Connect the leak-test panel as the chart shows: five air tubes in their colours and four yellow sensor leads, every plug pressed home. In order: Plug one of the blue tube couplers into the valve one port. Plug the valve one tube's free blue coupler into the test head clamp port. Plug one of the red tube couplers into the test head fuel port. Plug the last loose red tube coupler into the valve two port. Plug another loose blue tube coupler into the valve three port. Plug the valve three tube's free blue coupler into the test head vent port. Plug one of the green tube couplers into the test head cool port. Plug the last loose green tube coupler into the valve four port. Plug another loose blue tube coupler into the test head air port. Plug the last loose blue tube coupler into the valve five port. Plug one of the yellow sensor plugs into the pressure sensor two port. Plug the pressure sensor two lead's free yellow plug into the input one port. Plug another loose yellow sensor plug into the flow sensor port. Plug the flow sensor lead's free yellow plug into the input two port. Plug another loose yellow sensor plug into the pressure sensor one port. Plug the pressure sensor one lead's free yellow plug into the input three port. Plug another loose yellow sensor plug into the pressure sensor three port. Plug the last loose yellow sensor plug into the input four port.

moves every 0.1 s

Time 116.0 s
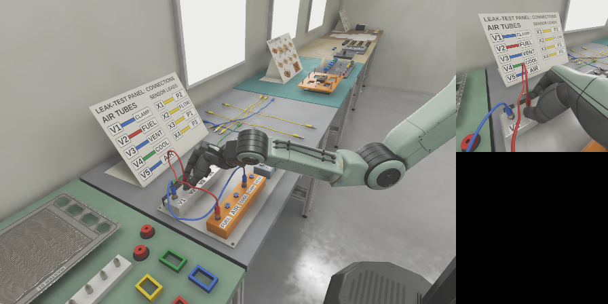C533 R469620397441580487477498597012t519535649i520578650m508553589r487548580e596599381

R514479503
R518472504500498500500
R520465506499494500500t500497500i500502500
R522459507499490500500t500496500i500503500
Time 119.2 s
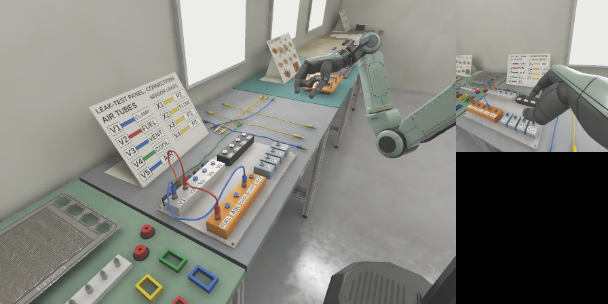C533 R567576461457573446413483546017t519531649i521581650m508553589r487548580e640610430

R515512547509499496500
R509513547511500494500
R506514547512501493500
R505514548513502492500
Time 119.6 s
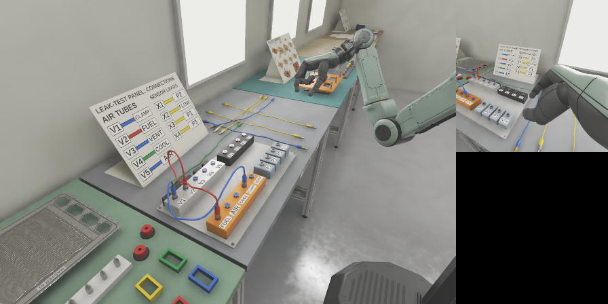C533 R572582479463582456411483543017t519531649i521581650m508553589r487548580e641605440

R506513549514503492500
R506513549513503492500
R505513548513503491500
R504514548513503491500
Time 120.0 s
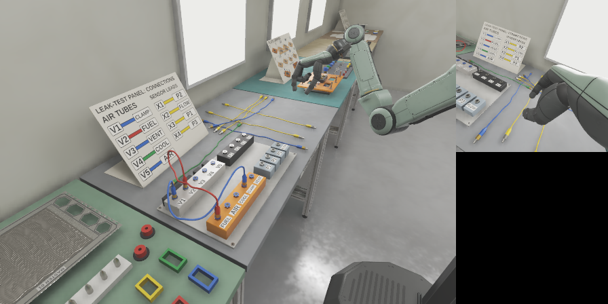C533 R576589504475594475411487543017t519531649i521581650m508553589r487548580e640599448

R504514548513503491500
R504514548513503491500
R504514548513504491500
R504514548513504491500
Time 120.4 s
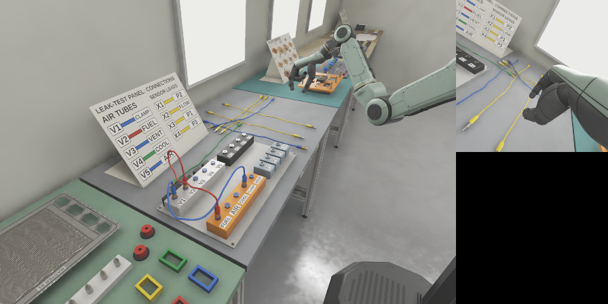C533 R579596526488599493411492545017t519531649i521581650m508553589r487548580e638593454

R504514548513504491500
R504515549513504491500
R504515549513504490500
R504515548513504490500
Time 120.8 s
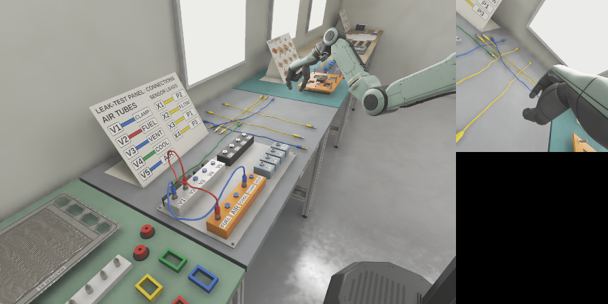C533 R582602546501600507412497548017t519531649i521581650m508553589r487548580e635586460

R505517546513503491500
R507520544514502491500
R509524540514500493500
R511527535514499494500
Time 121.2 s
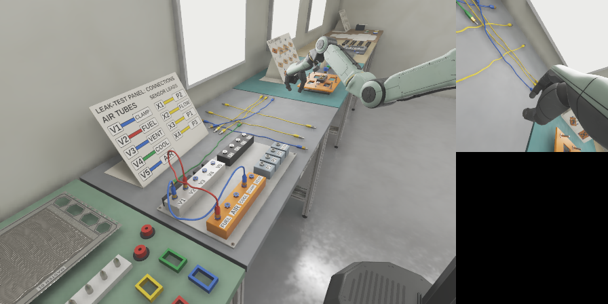C533 R586611566514596524413500550017t519531649i521581650m508553589r487548580e634580464

R514529530514498495500
R514527525513496496500
R510520517510497497500
R506513510506498499500
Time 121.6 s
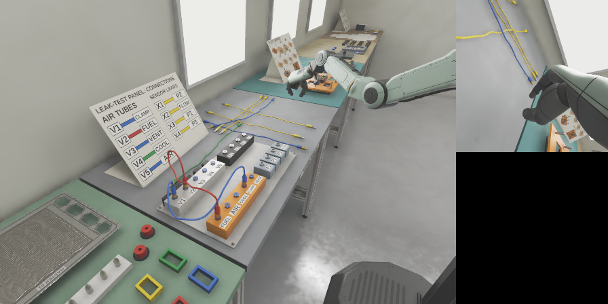C533 R593623578519589541411498546017t519531649i521581650m508553589r487548580e636582464

R502506504503499500500
R500501501502500500500
hold
hold
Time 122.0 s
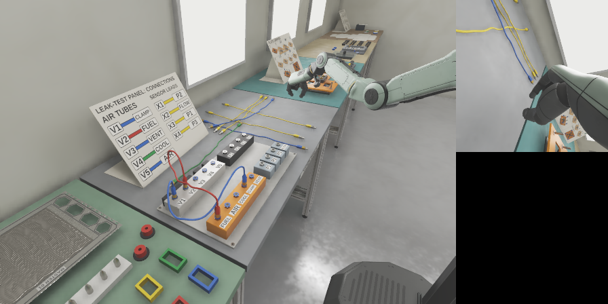C533 R593623579519588543411497545017t519531649i521581650m508553589r487548580e637582464

hold
B501500500
B508500500
B520500500
B533500500
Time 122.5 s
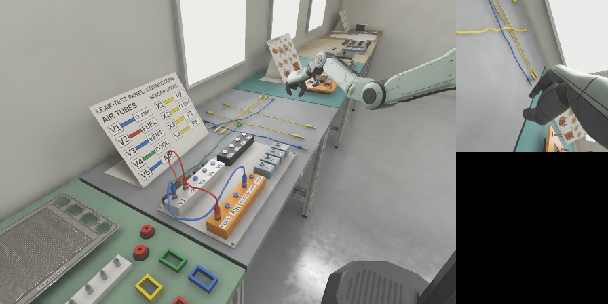C533 R591623580519588543411497545017t519531649i521581650m508553589r487548580e633582466

B543500500
B548500500
B547500500
B542500500
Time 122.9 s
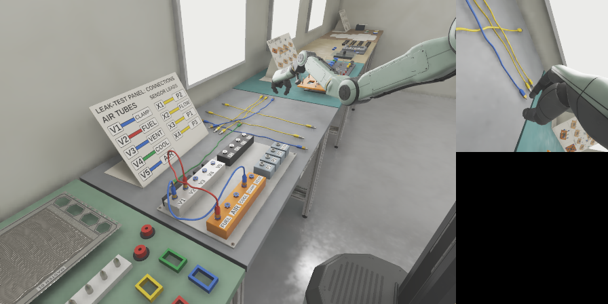C533 R572624592519588543411497545017t519531649i521581650m508553589r487548580e616582477

B533500500
B520500500
hold
hold
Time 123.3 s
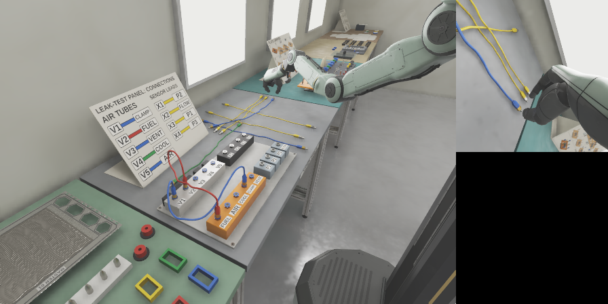C533 R564624598520588543411498545017t519531649i521581650m508553589r487548580e608582482

hold
hold
hold
hold
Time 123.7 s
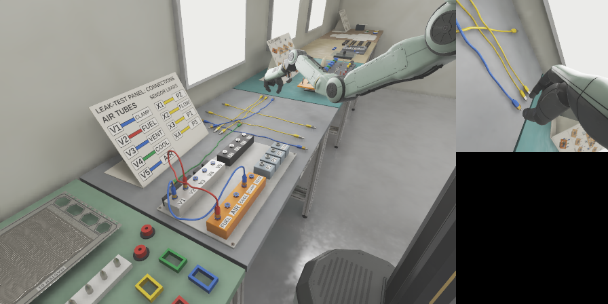C533 R564624597519588543411497545017t519531649i521581650m508553589r487548580e608582482

hold
hold
hold
hold
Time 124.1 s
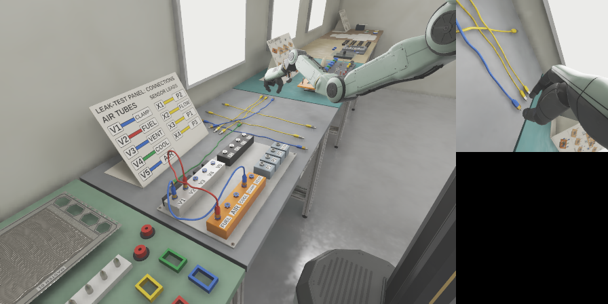C533 R564623597519588543411497545017t519531649i521581650m508553589r487548580e608582482

R499510501
R499519501
R499522501
R499521502
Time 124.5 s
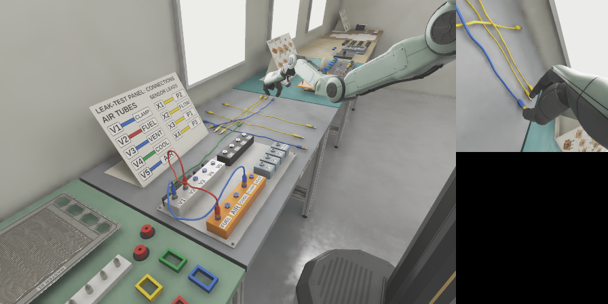C533 R564630598519588543411497545017t519531649i521581650m508553589r487548580e608582482

R501517503
R502512503
R502506502
hold
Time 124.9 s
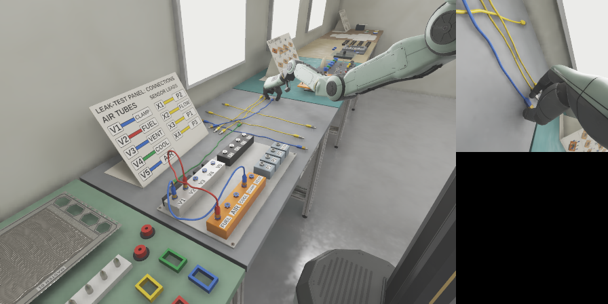C533 R565636599519588543411497545017t519531649i521581650m508553589r487548580e608581483

R500502500500501500500t501500500
Rt501503500i500497500
R500502500500500500500t501506500i501494500
Rt501506500i500494500
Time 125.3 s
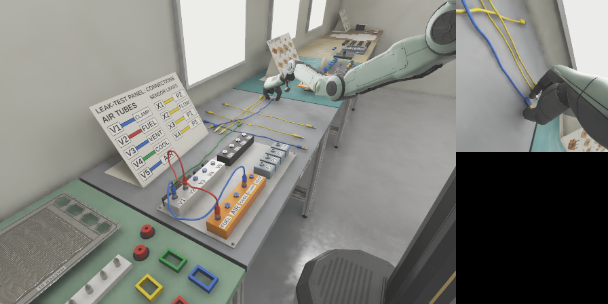C533 R565636599520588543411497546014t518532649i521579651m508553589r487548580e608581483

Rt501506500i500493500
Rt501505500i500494500
Rt501505500i501493500
Rt501506500i501493500
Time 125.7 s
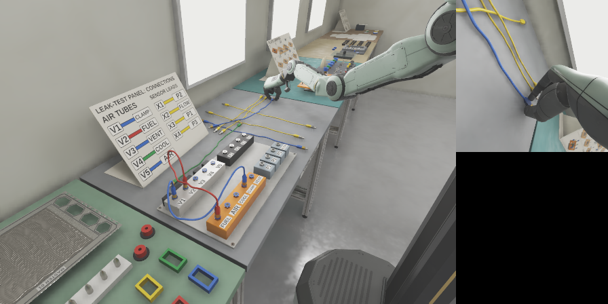C533 R565636599520588543411497546006t519538649i521572651m508553589r487548580e608581483

Rt501506500i501492500
R500502499t500506499i501493499
Rt500503499i501494498
Rt501506498i501491497m500500496r500500497
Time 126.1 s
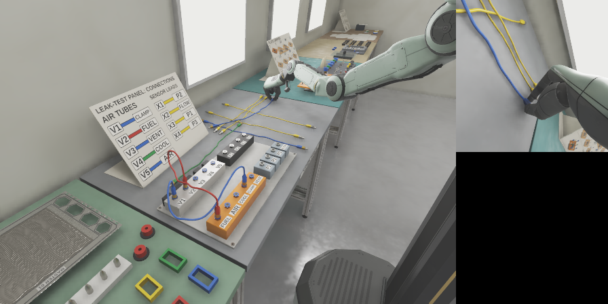C533 R564635599519588543411497546000t519542649i521568652m508553589r487548580e608581483

Rr500500496
Ri501492497m500500496
Rm500500496r500500496
hold
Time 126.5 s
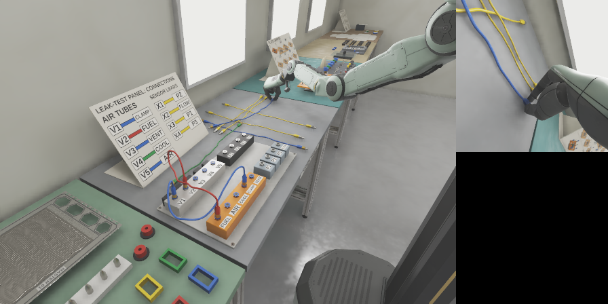C533 R564636599519588543411497546000t519541649i522567651m508553585r487548576e608581483

Ri501493498m500500496r500500497
Rm500500496r500501497
R501502499
R503502497500505500500
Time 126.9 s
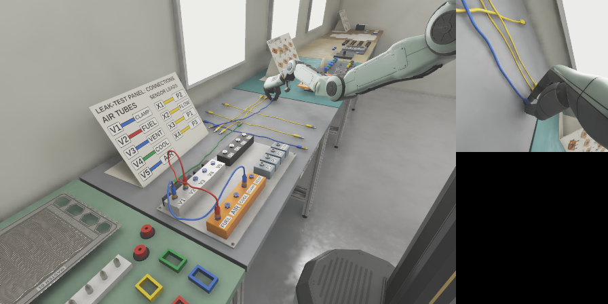C533 R565636599519588543411497546000t519542649i522568651m508553579r487549571e608581483

R506502495500511500500r500501499
R509502494499515499500
R511502493499517499500
R512502493500518500500
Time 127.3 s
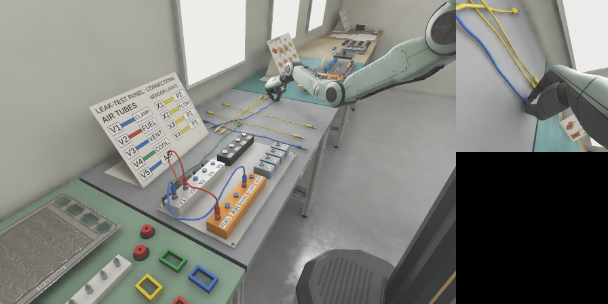C533 R568636596528588538423497563000t519542649i522568651m508553579r487550570e607586478

R512502492500518500500
R511502492500519499500
R512502493500519499500
R512502494500518499500
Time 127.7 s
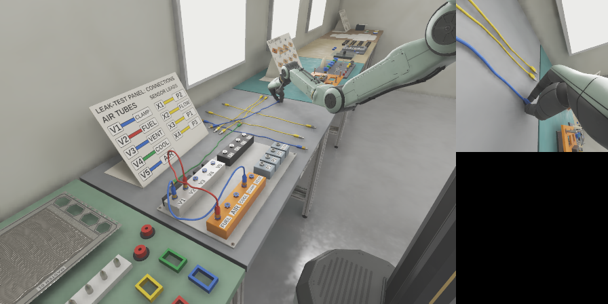C533 R574636593537588529443496582000t519542649i522568651m508553579r487550570e605590474

R512502494500518499500
R512502493499519499500
R512502493499519499500
R512502493500519499500
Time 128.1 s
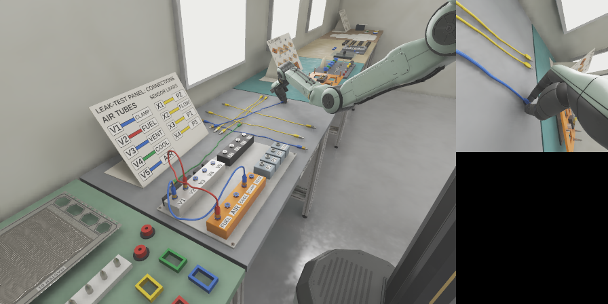C533 R579636590543588518468497595000t519542649i522567651m508553579r487550570e602589474

R514502492500519499500
R516502489499518499500
R519502485499518499500
R524502478500518499500
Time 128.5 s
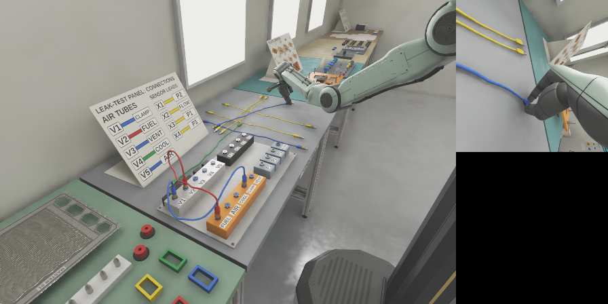C533 R585636584547588505495497600000t519542649i522567651m508553579r487550570e601589473

R527502472500518499500
R529502468499516500500
R531502466499515499500
R531502466499514499500
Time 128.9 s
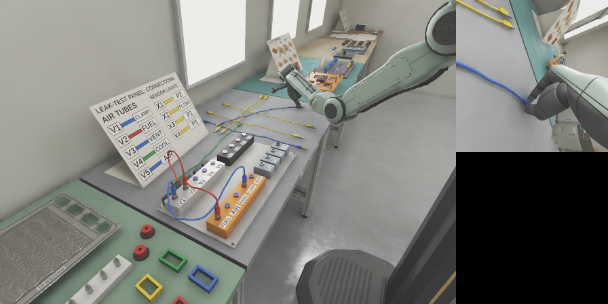C533 R596635573546589496516496599000t519542649i522567651m508553579r487550570e605597465

R530502467499514499500
R531501467499515499500t502506498
R530501467498514499500
R529501468498513499500
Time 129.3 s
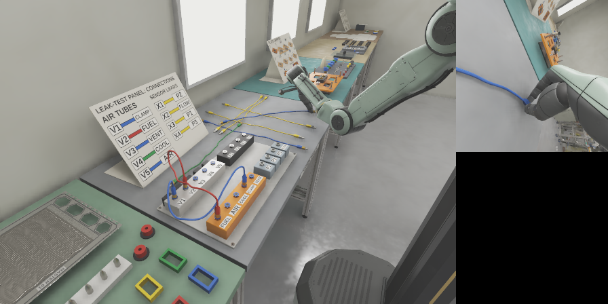C533 R610635556544589485538497592000t519542649i522567651m508553579r487550570e610605457

R525501471499512499500
R519501478499509499500
R515501485499506499500
R524501483
